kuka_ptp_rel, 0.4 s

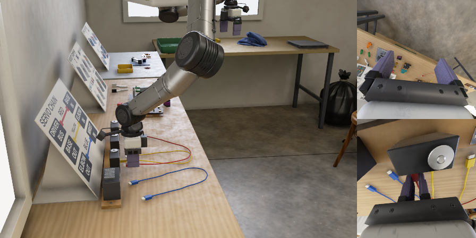R joints -30 46 -89 93 -37 -54 -47, -219 -263 866, 0 0 -100, 32 95 0, 13. L joints 39 35 -47 112 54 -109 55, 459 189 1182, 0 0 -100, 0 -100 0, 94. Torso joints 642. Base. Camera -618 -1353 1475, 43 82 -37, 89 -46 0

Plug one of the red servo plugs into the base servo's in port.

R: PTP_REL {A1 -0.87, A2 -1.18, A3 -0.12, A4 -1.36, A5 -1.16, A6 -0.29, A7 0.84}
R: GRIP(5.9)
